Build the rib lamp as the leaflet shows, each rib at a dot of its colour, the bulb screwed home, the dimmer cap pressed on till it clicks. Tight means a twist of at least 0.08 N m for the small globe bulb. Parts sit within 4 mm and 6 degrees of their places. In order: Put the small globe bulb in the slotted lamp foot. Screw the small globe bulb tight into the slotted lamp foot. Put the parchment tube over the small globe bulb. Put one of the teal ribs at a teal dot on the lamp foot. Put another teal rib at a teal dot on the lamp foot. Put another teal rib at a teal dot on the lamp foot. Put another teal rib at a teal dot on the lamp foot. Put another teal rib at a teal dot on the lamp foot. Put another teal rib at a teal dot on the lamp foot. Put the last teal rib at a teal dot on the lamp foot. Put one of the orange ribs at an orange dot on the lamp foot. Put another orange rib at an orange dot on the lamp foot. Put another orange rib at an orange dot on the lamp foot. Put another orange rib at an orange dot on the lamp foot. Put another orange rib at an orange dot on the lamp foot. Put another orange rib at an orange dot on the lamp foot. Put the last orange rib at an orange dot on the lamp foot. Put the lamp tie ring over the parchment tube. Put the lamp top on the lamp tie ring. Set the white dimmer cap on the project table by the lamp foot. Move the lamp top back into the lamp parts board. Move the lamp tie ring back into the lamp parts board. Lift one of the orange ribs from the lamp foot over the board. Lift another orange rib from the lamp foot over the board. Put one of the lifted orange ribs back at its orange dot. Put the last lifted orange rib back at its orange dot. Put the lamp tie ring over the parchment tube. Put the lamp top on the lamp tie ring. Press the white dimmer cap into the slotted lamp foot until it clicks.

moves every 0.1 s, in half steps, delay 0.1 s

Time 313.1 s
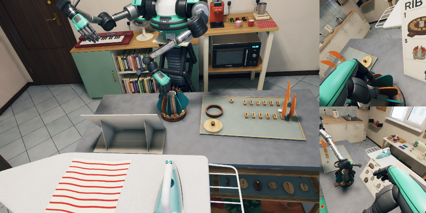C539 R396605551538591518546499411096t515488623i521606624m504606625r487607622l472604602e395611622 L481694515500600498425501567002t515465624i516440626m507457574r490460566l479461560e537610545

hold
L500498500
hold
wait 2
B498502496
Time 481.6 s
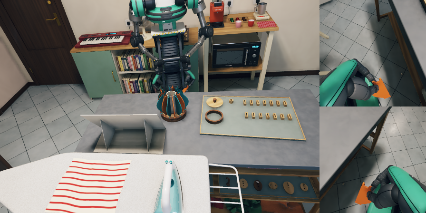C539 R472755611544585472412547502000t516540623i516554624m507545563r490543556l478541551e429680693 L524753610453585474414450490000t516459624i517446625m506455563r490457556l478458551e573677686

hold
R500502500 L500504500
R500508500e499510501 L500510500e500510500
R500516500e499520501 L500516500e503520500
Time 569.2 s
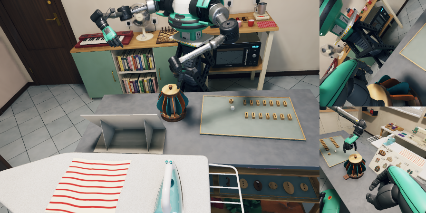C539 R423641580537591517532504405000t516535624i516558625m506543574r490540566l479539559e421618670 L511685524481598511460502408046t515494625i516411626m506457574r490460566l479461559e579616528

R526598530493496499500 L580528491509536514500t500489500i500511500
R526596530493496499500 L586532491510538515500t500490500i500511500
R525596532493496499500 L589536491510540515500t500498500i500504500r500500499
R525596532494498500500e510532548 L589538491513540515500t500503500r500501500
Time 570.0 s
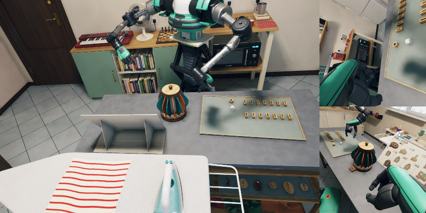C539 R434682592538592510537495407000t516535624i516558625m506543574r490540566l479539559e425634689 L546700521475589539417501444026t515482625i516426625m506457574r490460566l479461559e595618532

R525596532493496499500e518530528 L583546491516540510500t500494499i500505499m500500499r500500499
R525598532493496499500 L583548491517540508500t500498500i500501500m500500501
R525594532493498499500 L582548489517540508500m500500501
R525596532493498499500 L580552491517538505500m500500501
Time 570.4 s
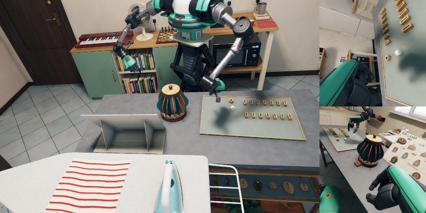C539 R439702598538592506539490409000t516535624i516558625m506543574r490540566l479539559e429641695 L564710520483582555405501469023t515480624i516427625m506457574r490460566l479461559e596621533

R525596532494496500500 L578554491516538504500
R526596530494496500500 L575556491516538504500i499500500r500500501
R526598530493496499500e523534505 L572556491516536501500
R525592529493498499500e523532502 L568554493514534500500
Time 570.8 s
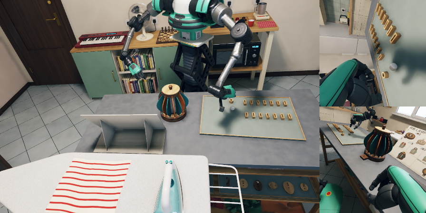C539 R443719604539592504541486410000t516535624i516558625m506543574r490540566l479539559e433646696 L578720519495575566400500492024t515481625i515426625m506457574r490460566l479461559e594624533

R520580525494498500500e521530501 L556548493511528500500
R516558521496498502500e517524500 L540534496508522500500
R507532513 L521518498
L506504500500504500500
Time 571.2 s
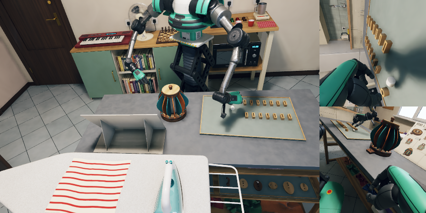C539 R447735608539592501543483411000t516535624i516558625m506543574r490540566l479539559e437653697 L590728518508569572401500511024t515481625i515426625m506457574r490460566l479461559e591630533

L500500500
hold
L497504497
L494518494
L491530492500502500500
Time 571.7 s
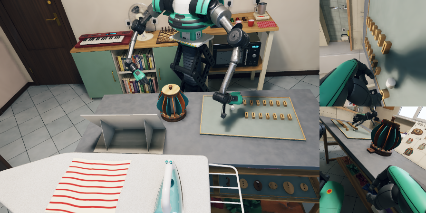C539 R447735608539592501543483411000t516535624i516558625m506543574r490540566l479539559e437653697 L590729518508569572401500511024t515481625i515426625m506457574r490460566l479461559e590630533

L491534492
L494534494497502500500
L497536497497502500500
L499532501
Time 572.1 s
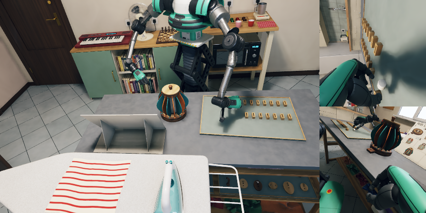C539 R447735608539592501543483411000t516535624i516558625m506543574r490540566l479539559e437653697 L588736516509570571401500512024t515481625i515426625m506457574r490460566l479461559e583638534

L499518501
hold
hold
Lt500495500i500505500
Lt500494500
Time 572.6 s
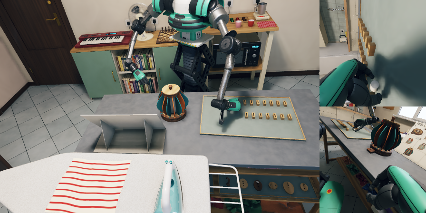C539 R447735608539592501543483411000t516535624i516558625m506543574r490540566l479539559e437653697 L588740516509570571401500513024t515481625i515426625m506457574r490460566l479461559e581640535

Li500505500
Lt500495500i500505500
Lt500495500i500505500
Lt500495500i500506500
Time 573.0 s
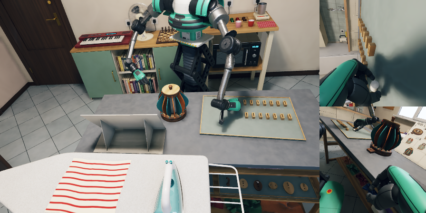C539 R447735608539592501543483411000t516535624i516558625m506543574r490540566l479539559e437653697 L588740516509570571401500513016t515475625i515431626m506457574r490460566l479461559e581640535

Lt500495500i500506500
Lt500495500i501506500
Lt500496498i501505498m500500499r500500499
Lt501490496i502511496m500500497r500500497l500500498
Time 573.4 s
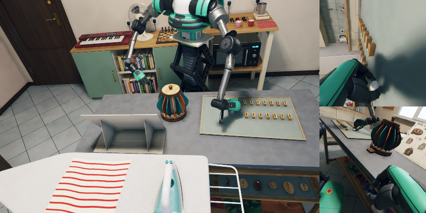C539 R447735608539592501543483411000t516535624i516558625m506543574r490540566l479539559e437653697 L588740516509570571401500513009t515471625i515436626m506457574r490460566l479461559e581640535

Lt501484494i502516494l501500497
Li502514495m500500497r500500497
Lm500500497r500500497l501499497
L500492500t502485496m500500497r500500497
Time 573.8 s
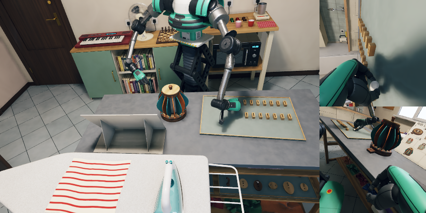C539 R447735608539592501543483411000t516535624i516558625m506543574r490540566l479539559e437653697 L588740516509570571401500513008t515470624i516437625m506457571r490460563l479461557e581640535

L501474501m500500497r500500497l500500498
L503458500m500500497r500500497l500500498
L503452500
L501458499m500500497r500499497l500499498
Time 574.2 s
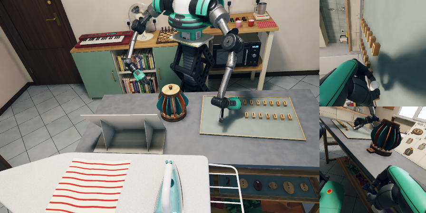C539 R447735608539592501543483411000t516535624i516558625m506543574r490540566l479539559e437653697 L588735516509570571401500513008t515470624i516437625m506456568r490460560l479460554e585636534

L500476500
Lm500500497l500499498
hold
Lm500499498r500499499l500499499
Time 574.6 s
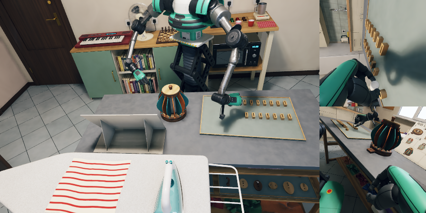C539 R447735608539592501543483411000t516535624i516558625m506543574r490540566l479539559e437653697 L588730516509570571401500513008t515470624i516437625m506456565r490459557l479459552e589631533

L499498501494500500500
L492496503479500502500
L485494507462500505500m500499500r499498499
L478494509448500508500
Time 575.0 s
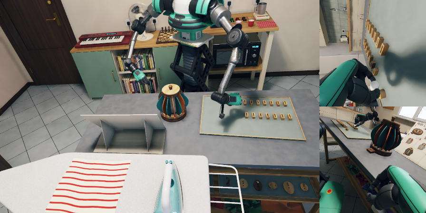C539 R447735608539592501543483411000t516535624i516558625m506543574r490540566l479539559e437653697 L587729516509576564401501513009t515470624i516437625m506455563r490459556l478458551e594627534

L475496512441500510500
L473496511438500510500
L472496512438500510500
L472496512437498512500
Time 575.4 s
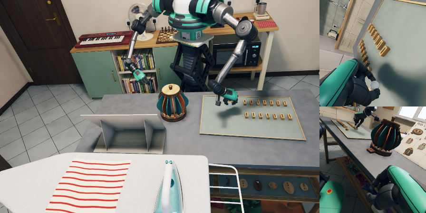C539 R447735608539592501543483411000t516535624i516558625m506543574r490540566l479539559e437653697 L582729516504596527401501513009t515470624i516437625m506455563r490457556l478458551e604621537

L472498512437498512500
L473500511438500510500
L473502511438500510500e486512495
L473502511437500509500
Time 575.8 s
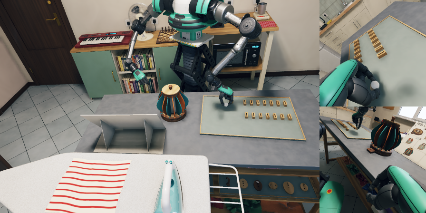C539 R447735608539592501543483411000t516535624i516558625m506543574r490540566l479539559e437653697 L577729517498599488401500513009t515470624i516437625m506455563r490457556l478458551e606620538

L473504508438498510500
L476512508442498509500
L479522505452500507500
L489534503472500504500
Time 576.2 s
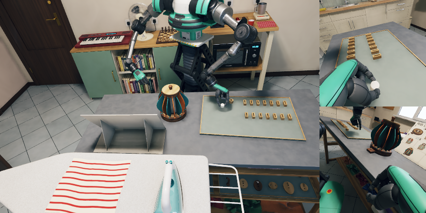C539 R447735608539592501543483411000t516535624i516558625m506543574r490540566l479539559e437653696 L570731517493583444401500513009t515470624i516437625m506455563r490457556l478458551e597630536

L496534502
L500520500499500501500
Lt503485496
hold
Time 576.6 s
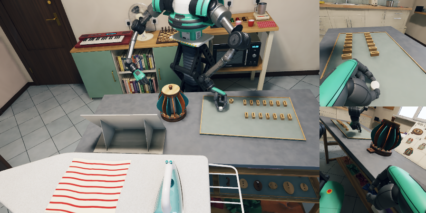C539 R447735608539592501543483411000t516535624i516558625m506543574r490540566l479539559e437653696 L569736517492578438401500513009t515470624i516437625m506455563r490457556l478458551e593634536

hold
L496470504
L488444510500498500500
L458444529497496500500
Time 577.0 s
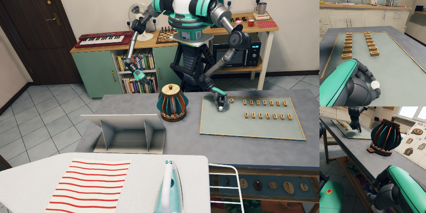C539 R447735608539592501543483411000t516535624i516558625m506543574r490540566l479539559e437653696 L569734518492578438401500513009t517470624i516437625m506455563r490457556l478458551e594633536

L429464548496494499500
L408482562496494499500e422540489
L404492566496494499500e402542493
L404496566496492499500e384536494
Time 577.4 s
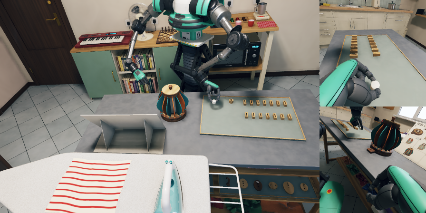C539 R447735609539592501543483411000t516535624i516558625m506543574r490540566l479539559e437653697 L554725528494577436400500509009t517470624i516437625m506455563r490457556l478458551e582637534

L406496567499492499500e373524500
L405498565497494500500e373520512
L405496565496494499500e375514522
L407498566496492499500e372508533
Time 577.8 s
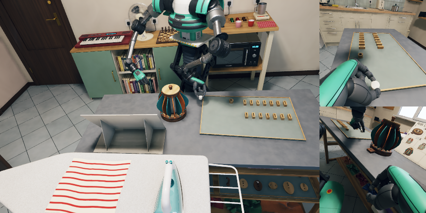C539 R447735608539592501543483411000t516535624i516558625m506543574r490540566l479539559e437653697 L537725540498576435400501504009t517469624i516437625m506455563r490457556l478458551e563641534

L405498565497492500500t500485495e375500541
L405496565499492499500e382498551
L405498565499492499500e390496561
L405502562497494500500e407504569
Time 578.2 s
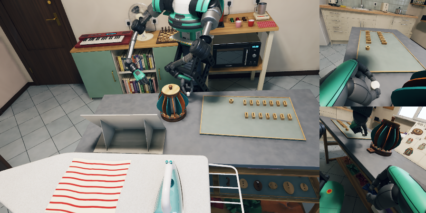C539 R447735608539592501543483411000t516535624i516558625m506543574r490540566l479539559e437653697 L518724553502574433400502499008t516469624i516437625m506455563r490457556l478458551e538642543

L409504549497494500500
L427518516
L449532482500498500500
L471536461
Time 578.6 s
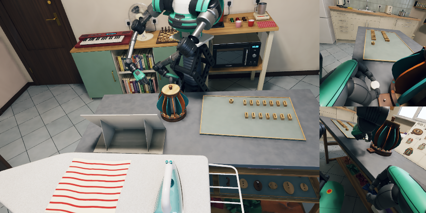C539 R447735609539592501543483411000t516535624i516558625m506543574r490540566l479539559e437653696 L498727562506573432400503494008t516469624i516437625m506455563r490457556l478458551e521645558

L488530458
L496518472
hold
hold
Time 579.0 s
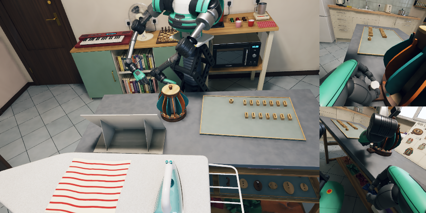C539 R447735608539592501543483411000t516535624i516558625m506543574r490540566l479539559e437653697 L496732555506573432400503493008t516469624i516437625m506455563r490457556l478458551e521646559

hold
L498508496504500501500
L498516493507500501500
L500514494506500500500
